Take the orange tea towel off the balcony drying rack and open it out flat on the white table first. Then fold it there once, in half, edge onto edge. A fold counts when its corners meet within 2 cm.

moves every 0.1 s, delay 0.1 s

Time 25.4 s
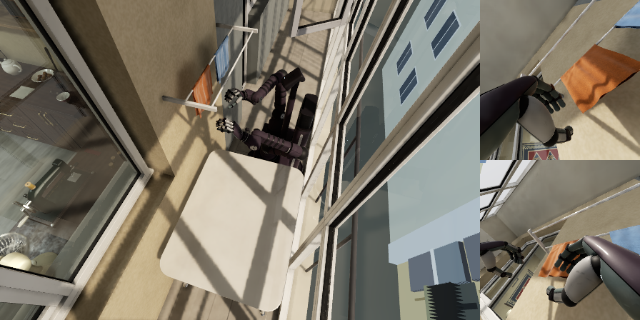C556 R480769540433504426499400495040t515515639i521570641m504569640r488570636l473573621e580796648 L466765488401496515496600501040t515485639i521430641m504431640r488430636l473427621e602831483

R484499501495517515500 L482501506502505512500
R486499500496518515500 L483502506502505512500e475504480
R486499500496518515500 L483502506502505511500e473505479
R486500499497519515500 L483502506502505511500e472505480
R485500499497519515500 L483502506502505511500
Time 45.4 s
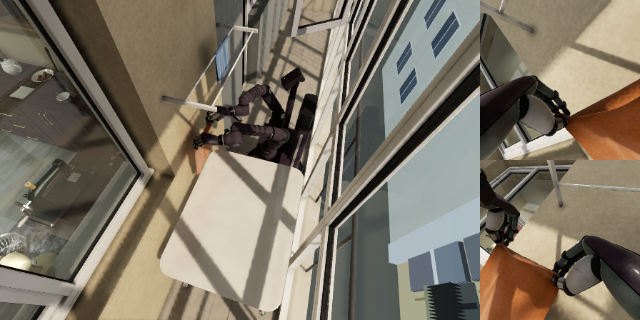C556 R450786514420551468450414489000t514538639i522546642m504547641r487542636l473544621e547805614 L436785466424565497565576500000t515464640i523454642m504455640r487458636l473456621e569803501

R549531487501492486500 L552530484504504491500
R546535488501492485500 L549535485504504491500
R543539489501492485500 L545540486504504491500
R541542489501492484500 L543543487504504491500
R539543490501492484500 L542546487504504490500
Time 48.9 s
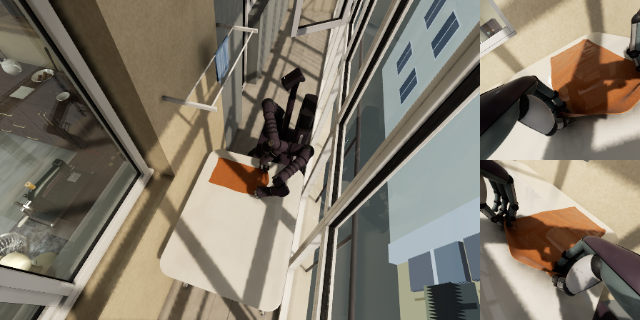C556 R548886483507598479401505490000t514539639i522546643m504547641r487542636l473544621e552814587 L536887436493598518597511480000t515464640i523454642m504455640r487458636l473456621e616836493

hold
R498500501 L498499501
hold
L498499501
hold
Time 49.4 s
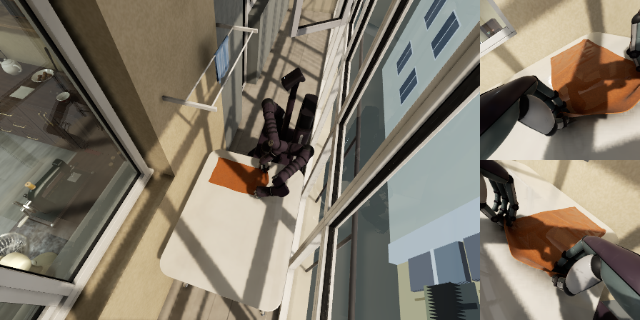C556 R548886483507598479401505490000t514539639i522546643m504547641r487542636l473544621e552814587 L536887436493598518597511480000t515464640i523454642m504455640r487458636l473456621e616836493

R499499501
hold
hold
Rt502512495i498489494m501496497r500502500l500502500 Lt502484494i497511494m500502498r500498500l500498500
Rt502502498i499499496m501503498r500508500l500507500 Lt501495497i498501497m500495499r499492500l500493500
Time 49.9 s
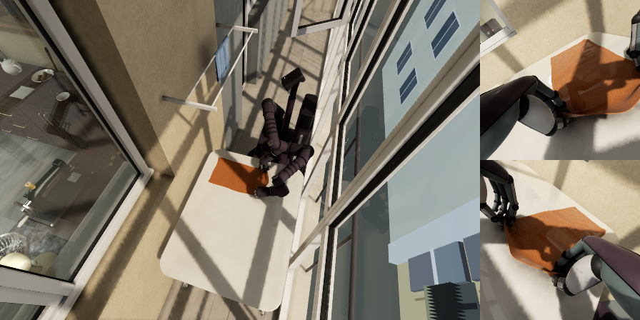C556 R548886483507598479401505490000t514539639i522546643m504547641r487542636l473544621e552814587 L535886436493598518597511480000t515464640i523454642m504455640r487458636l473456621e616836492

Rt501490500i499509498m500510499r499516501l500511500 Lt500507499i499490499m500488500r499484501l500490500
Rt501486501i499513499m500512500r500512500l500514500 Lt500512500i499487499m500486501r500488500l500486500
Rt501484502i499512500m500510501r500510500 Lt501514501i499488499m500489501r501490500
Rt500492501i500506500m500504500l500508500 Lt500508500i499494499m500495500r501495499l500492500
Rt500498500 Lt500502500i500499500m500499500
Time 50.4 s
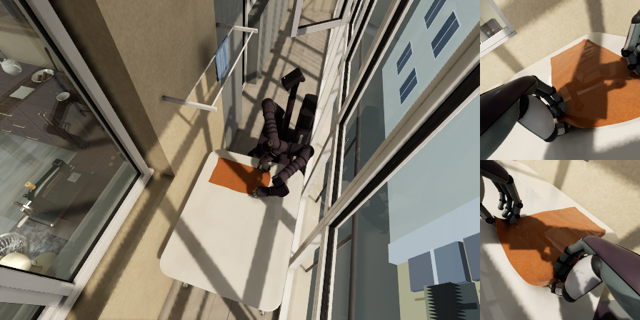C556 R548886483507598479401505490020t515525640i521560641m504560641r487558636l473560621e552814587 L535886436493598518597511480020t515475640i521440640m504440640r487442636l473440621e616836492

Rl500502500
hold
hold
R502499501 L502499500
R506498499 L506498499
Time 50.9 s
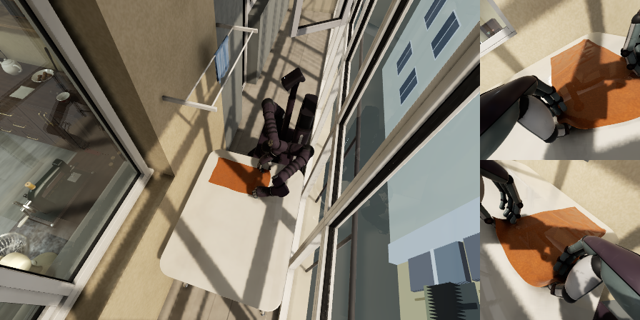C556 R548886483507598479401505490021t515524639i521560640m504560640r487560636l473563621e552814587 L536886436493598518597511480021t515476640i521440641m504440640r488440636l473437621e616836492

R512495498 L512495497
R516491496500499500500 L516491496
R516481496499496501500e510495500 L515480496
R511466498498492501500e508491509 L510465498
R504456500497489502500 L505456500
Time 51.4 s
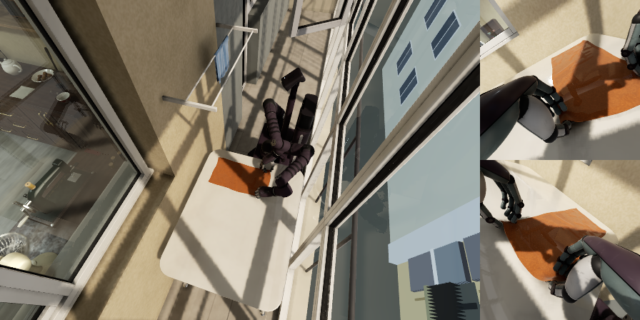C556 R553883481507598479401504487021t515524639i521560640m504560640r487560636l473563621e554813586 L541883434493598518597511480021t515476640i521440641m504440640r488440636l473437621e617836493

R500457501498489502500 L501457502
R499467501498492501500 L499467502
R499481501499495501500 L499481501
hold
hold
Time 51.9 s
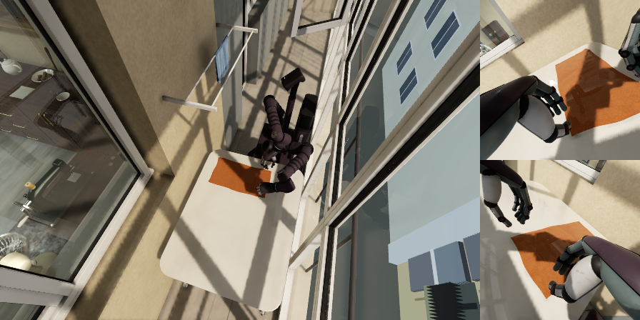C556 R553869481507597478403501475021t515524639i521560640m504560640r487560636l473563621e555810591 L541869434493598518597511480021t515476640i521440641m504440640r488440636l473437621e614832494

hold
hold
R490500505501504500500 L489500504498501500500
R479501508503508500500 L477501508497502499500
R464502513506512500500 L460501512495503498500
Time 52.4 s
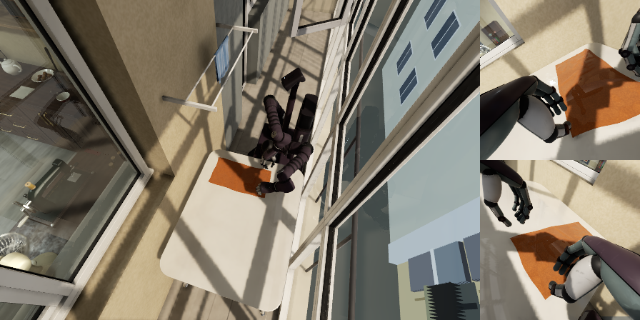C556 R552869482506597478403501477021t515524639i521560640m504560640r487560636l473563621e555810591 L540869435493598518597510480021t515476640i521440641m504440640r488440636l473437621e614832494

R454503517508516500500 L449502515494503498500
R447504519508518500500 L442503518493504498500
R444506520509518500500 L440505519493504498500e478486492
R444509520508518500500 L440509519493504498500
R445512520508517500500 L440512518493503499500
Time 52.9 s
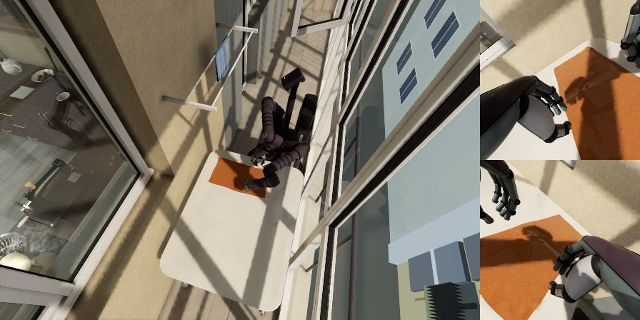C556 R532871489503599488400503500021t515524639i521560640m504560640r487560636l473563621e552812589 L519871440497600510596505474021t515476640i521440641m504440640r488440636l473437621e607826493

R445515520508517501500 L441515519494503499500
R446518519508516501500 L443517518494503499500
R452517516507514501500 L450517516495503499500
R462515513505511500500 L460514513496502499500
R476509509503507500500 L476508509497501500500
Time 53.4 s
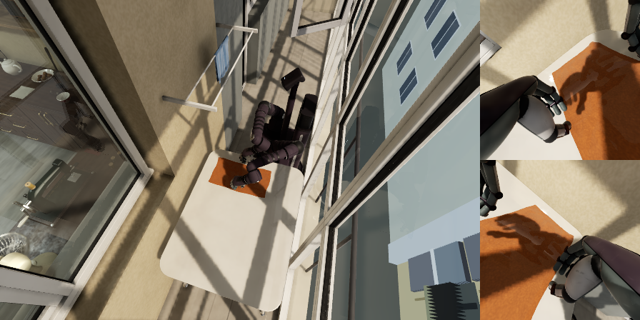C556 R511877497501600498403501522021t515524639i521560640m504560640r487560636l473563621e546818585 L496877447500600502595500469021t515476640i521440641m504440640r488440636l473437621e595820489

L488504505
hold
hold
hold
hold
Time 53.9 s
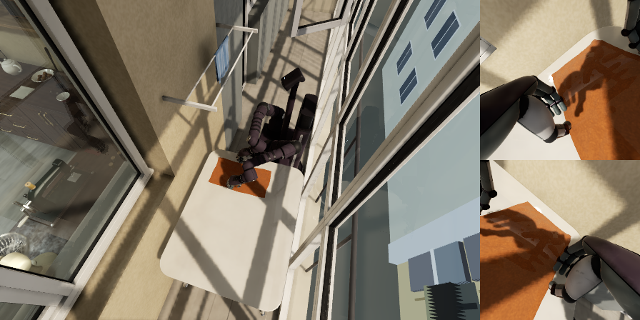C556 R506879498501600500404501527021t515524639i521560640m504560640r487560636l473563621e544821584 L491879448500600500595500469021t515476640i521440641m504440640r488440636l473437621e591818488

hold
hold
L501499501
R501500500
hold
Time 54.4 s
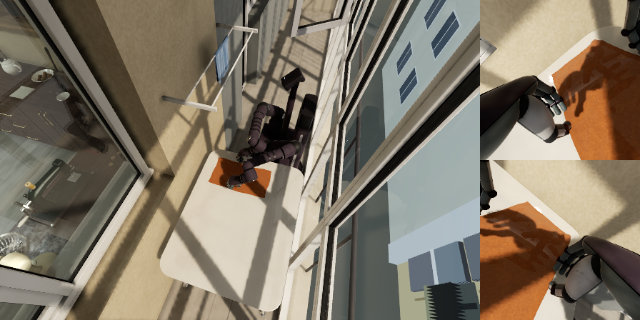C556 R506879498501600500404501527021t515524639i521560640m504560640r487560636l473563621e544821584 L491879448500600500595500469021t515476640i521440641m504440640r488440636l473437621e591818488

L501499500
hold
hold
hold
R500505501500500501500 L499505502
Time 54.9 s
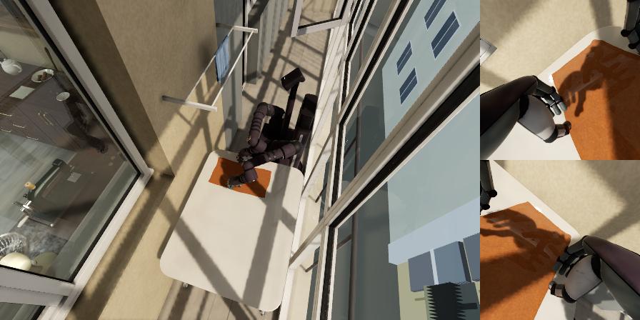C556 R507879498501600500404501527021t515524639i521560640m504560640r487560636l473563621e544821584 L492879448500600500595500469021t515476640i521440641m504440640r488440636l473437621e591818488

R499516500 L497516502500501500500
R498522500 L496523502
R498522500 L496522502
R499516501 L498516502
R500510501 L500509501
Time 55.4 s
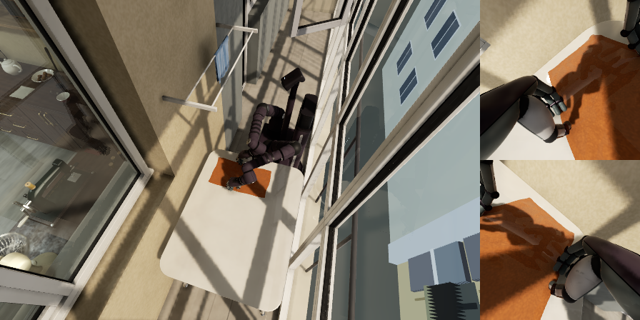C556 R506886498500600500404500527021t515524639i521560640m504560640r487560636l473563621e543822583 L491886448500600500595500468021t515476640i521440641m504440640r488440636l473437621e590819487

R500506501 L500505501
R500504501 L500503501
R500504501 L500502501
L500502501
hold
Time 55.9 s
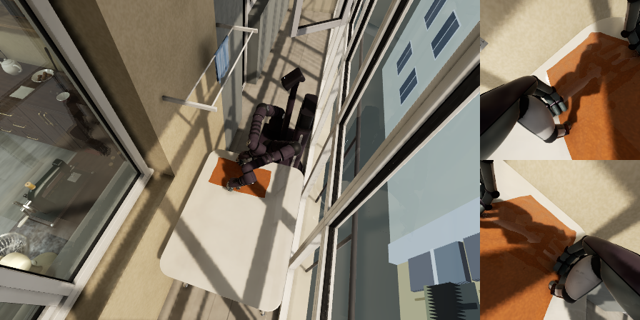C556 R506888498500600500404500527020t515524639i521560640m504560640r487560636l473563621e542822583 L490888448500600500595500468020t515476640i521441641m504440640r488440636l473437621e590819487

Li499500500m501500500
hold
Lt500499500
Li500499500
Rt500500501
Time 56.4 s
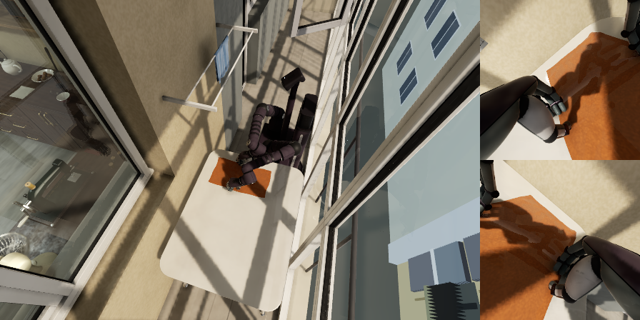C556 R506888498500600499404500527020t515524639i521560640m504560640r487560636l473563621e542822583 L490888448500600500595500468020t515476639i520441640m505440640r488440636l473437621e590819487

hold
hold
Rt500505500i500496500m500496500r500494500l500495500 Lt500495500i500504500m499505500r500505500l500505500
R500502501t500506500
Ri500495500m500496500r500494500l500495500 L500501501l500505500
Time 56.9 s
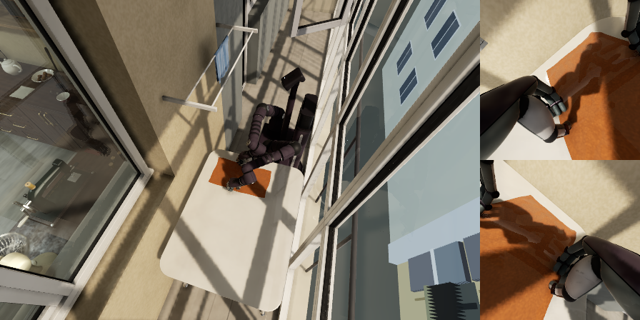C556 R506888498500600499404500527015t515527640i521557640m504557640r487555636l473559621e542822583 L490888448500600500595500468015t515474640i521444640m504444640r488443636l473441621e590819487

Rt500505499i500495500m500496500r500494500l500495500 Lt500496500i500504500m500505500r500505500l500505500
Rt500505499m500496500r500494500l500495500 Lt500496500i500504500m500505500l500505500
Rt500505500i500495500m500496500r500494499l500495500 Lt500496500i500504500r500505500l500505500
R500501501i500495500m500496500r500494499l500495500 Lt500495500i500504500m500505500r500505500l500505500
Rt500503500m500496500r500494500l500495500 Lt500495500i500504500m500505500r500505500l500505500
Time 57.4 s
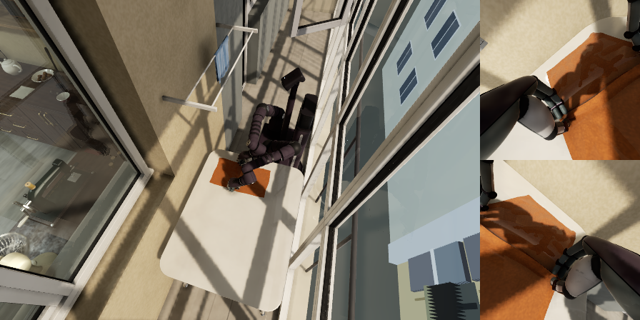C556 R506888498500600500404500527004t515533639i521551640m504552640r487547636l473553621e542823583 L490888448500600500595500468006t515470640i521449640m504450640r488449636l473448621e590819487

R500502501t500505500i500495500m500496500l500495500 Lt500495500i500504500m500505500r500505500l500505500
Ri500495500m500495500l500495500 Lt500495500i500504500m500505500r500505500l500505500
Rt500503500i500494500m500495500l500496500 Lt500494500i500504500m500505500r500505500
Rt500501499i500499499m500495500 Lt500494500i500505500
Rt500506498i499496498m500499499 Lt500498499i500505499
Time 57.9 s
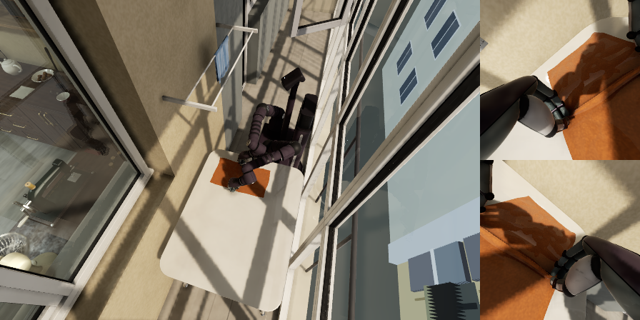C556 R506888498500600500404500527000t515532641i522546642m504546641r487542636l473545621e542822583 L490888448500600500595500468000t515467641i521453641m503456641r488457636l473455621e590819487

R501502501t501513496i499493497m500498498 Lt501491497i500504498m501504498
Rt502519494i498490496m500497497 L501502501t502484495i499507496m501505497
Rt502520494i498489496m501495498 L501501501t502479494i498509496m501506497
Ri498489495
R500503501
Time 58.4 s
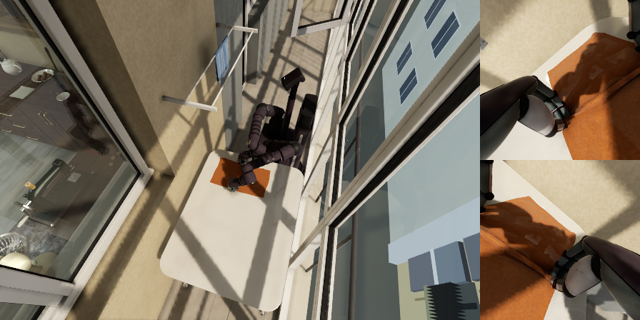C556 R506888498500600500404500527000t515533640i521547642m504546641r487542636l473545621e542822583 L491888448500600500595500468000t514466641i521454641m504457641r488458636l473455621e590819487

Lt502480493i499510495
R500502501m500495497
L500502501
hold
hold
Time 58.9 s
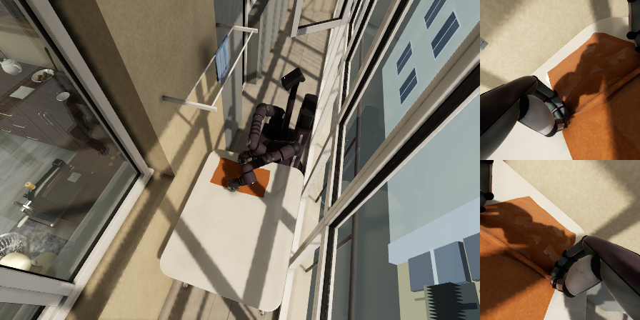C556 R506888498500600500404500527000t515533640i521546641m504546641r487542636l473545621e542822583 L491888448500600500595500468000t515466640i521454641m504457641r488458636l473455621e590819487

hold
R500498501 L500498501
R500494501 L500493501
R499487502 L498486501
R497480502 L496479502
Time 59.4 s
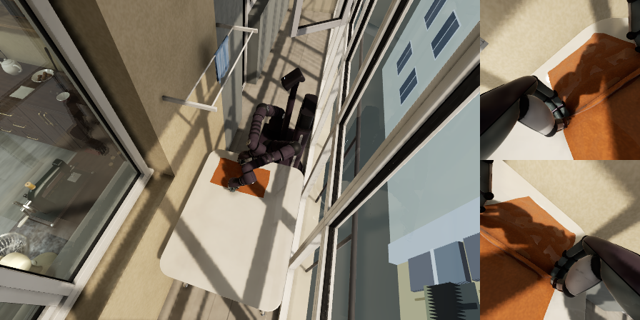C556 R506887498500600500404500527000t515534640i521546641m504546641r487542636l473545621e542823583 L490887448500600500595500468000t515466640i521454641m504457642r488458636l473455621e590819487

R494475503 L493475503
R492475504 L492475503
R493481503 L493481503
hold
hold
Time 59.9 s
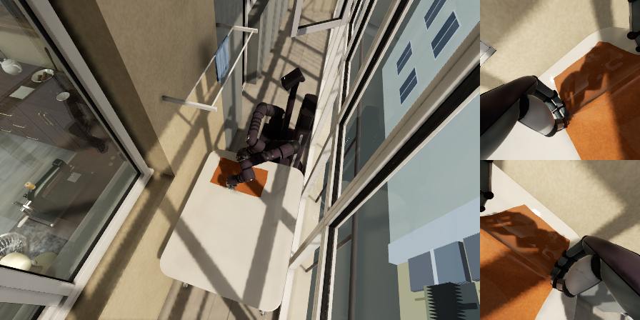C556 R503878499500600500404500527000t515534640i521547641m504546641r487542636l473545621e543821584 L488878449500600500595500468000t515466640i521454641m504457642r488458636l473455621e588817488

hold
hold
hold
hold
hold
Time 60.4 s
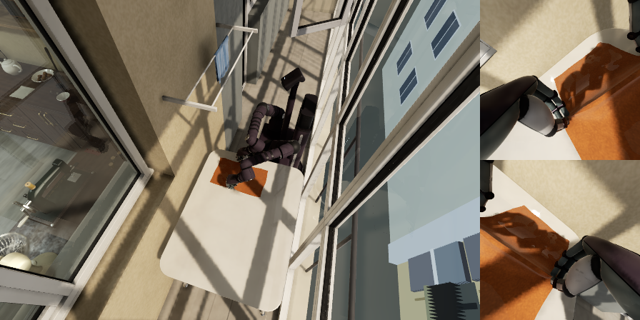C556 R503878499500600500404500527000t515534640i521547641m504546641r487542636l473545621e543821584 L488878449500600500595500468000t515466640i521454641m504457642r488458636l473455621e588817488

hold
hold
hold
hold
hold
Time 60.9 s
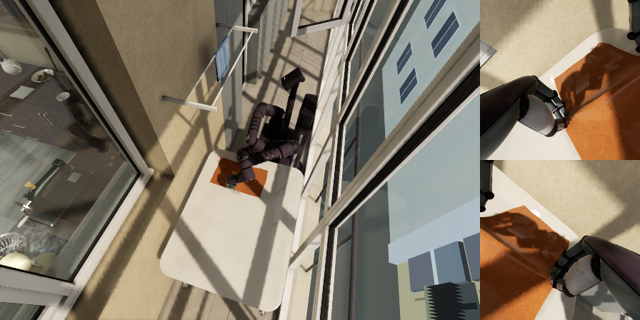C556 R503878499500600500404500527000t515534640i521547641m504546641r487542636l473545621e543821584 L488878449500600500595500468000t515466640i521454641m504457642r488458636l473455621e588817488

hold
hold
hold
hold
hold
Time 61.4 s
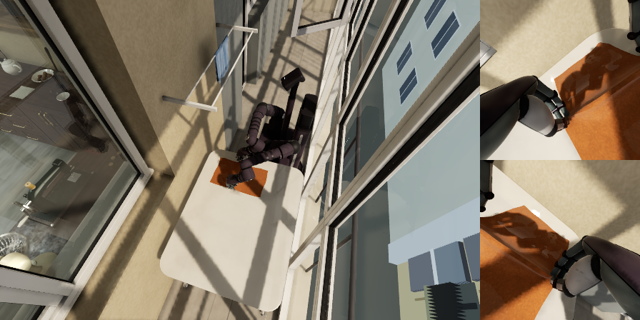C556 R503878499500600500404500527000t515534640i521547641m504546640r487542636l473545621e543821584 L488878449500600500595500468000t515466640i521454641m504457642r488458636l473455621e588817488

hold
hold
hold
hold
hold
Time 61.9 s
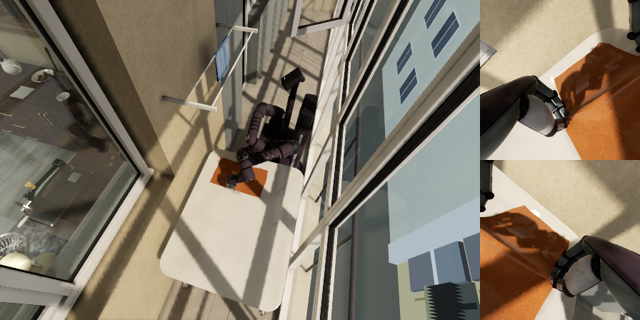C556 R503878499500600500404500527000t515534640i521547641m504546640r487542636l473545621e543821584 L488878449500600500595500468000t515466640i521454641m504457642r488458636l473455621e588817488

hold
hold
hold
hold
hold
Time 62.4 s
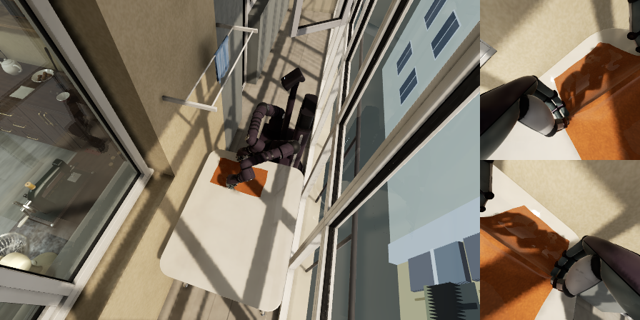C556 R503878499500600500404500527000t515534640i521547641m504546640r487542636l473545621e543821584 L488878449500600500595500468000t515466640i521454641m504457642r488458636l473455621e588817488

hold
hold
hold
hold
hold
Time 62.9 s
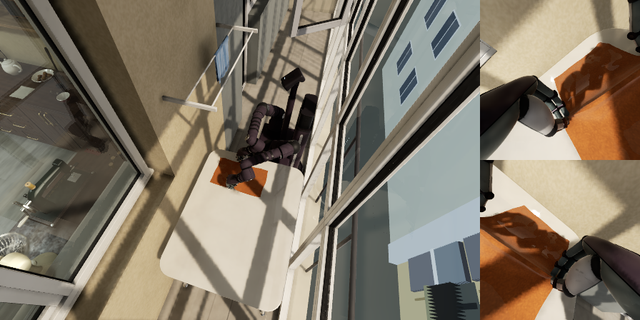C556 R503878499500600500404500527000t515534640i521546641m504546640r487542636l473545621e543821584 L488878449500600500595500468000t515466640i521454641m504457642r488458636l473455621e588817488

hold
hold
hold
hold
hold
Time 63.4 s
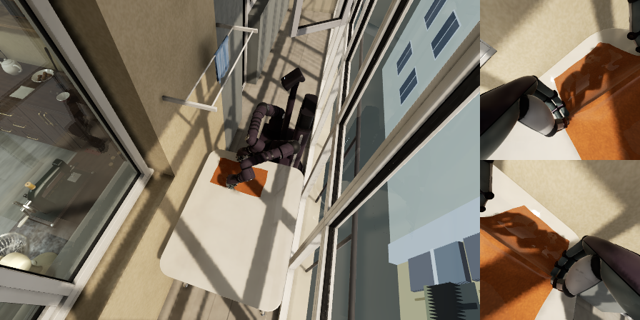C556 R503878499500600500404500527000t515534640i521546641m504546640r487542636l473545621e543821584 L488878449500600500595500468000t515466640i521454641m504457642r488458636l473455621e588817488

hold
hold
hold
hold
hold
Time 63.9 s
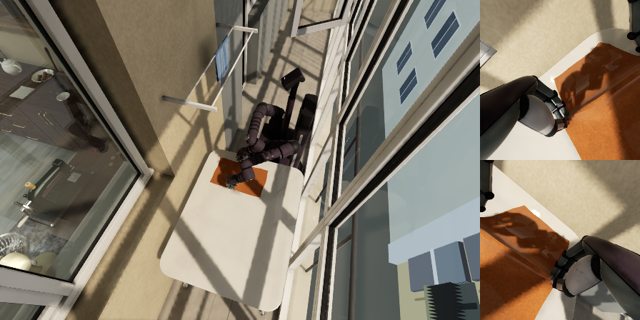C556 R503878499500600500404500527000t515534640i521546641m504546640r487542636l473545621e543821584 L488878449500600500595500468000t515466640i521454641m504457642r488458636l473455621e588817488

hold
hold
hold
hold
hold
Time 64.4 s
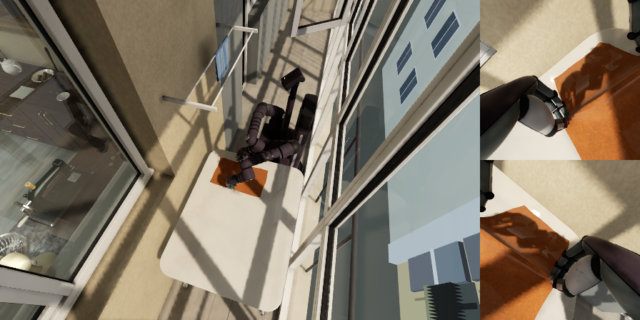C556 R503878499500600500404500527000t515534640i521546641m504546640r487542636l473545621e543821584 L488878449500600500595500468000t515466640i521454641m504457642r488458636l473455621e588817488

hold
hold
hold
hold
hold
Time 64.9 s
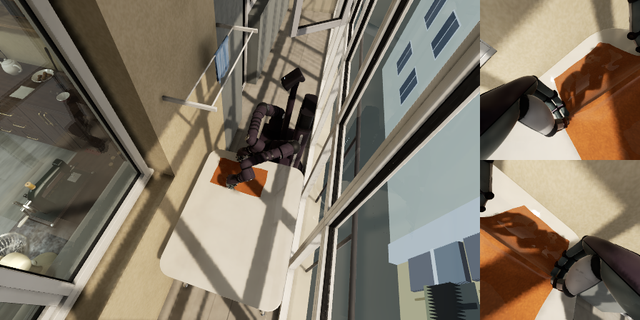C556 R503878499500600500404500527000t515534640i521546641m504546640r487542636l473545621e543821584 L488878449500600500595500468000t515466640i521454641m504457642r488458636l473455621e588817488

hold
hold
hold
hold
hold
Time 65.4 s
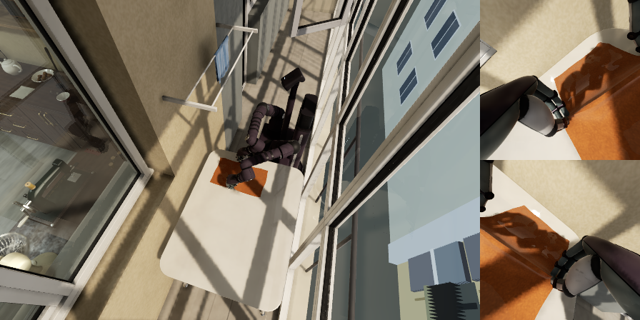C556 R503878499500600500404500527000t515534640i521546641m504546640r487542636l473545621e543821584 L488878449500600500595500468000t515466640i521454641m504457642r488458636l473455621e588817488

hold
hold
hold
hold
hold
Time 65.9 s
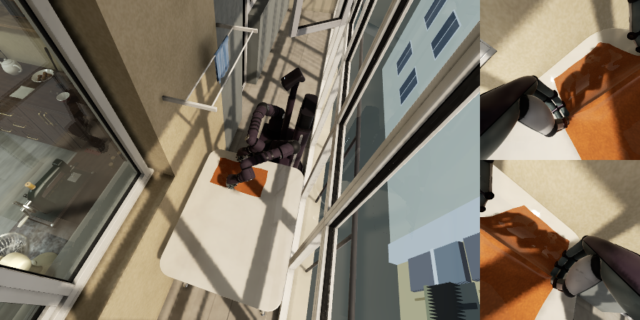C556 R503878499500600500404500527000t515534640i521546641m504546640r487542636l473545621e543821584 L488878449500600500595500468000t515466640i521454641m504457642r488458636l473455621e588817488

hold
hold
R495490503500499501500 L495490503
R489479505500499502500 L489479504500500501500
R482465507499498504500 L481465507501500502500
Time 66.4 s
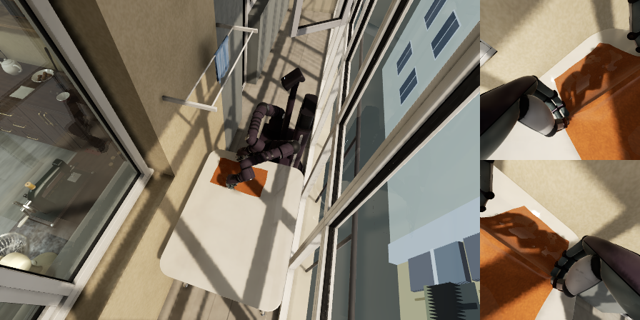C556 R502876499499600500403499526000t515534640i521546641m504546640r487542636l473545621e543821584 L486875450500600500595500468000t515466640i521454641m504457642r488458636l473455621e587817488

R477455509499498505500 L476456508501500503500
R473449510499498505500 L473449509501500503500
R472447510499498505500 L472447510501501503500
R472446510499498505500 L471446510501501503500
R472446510499498506500 L471446510501501504500
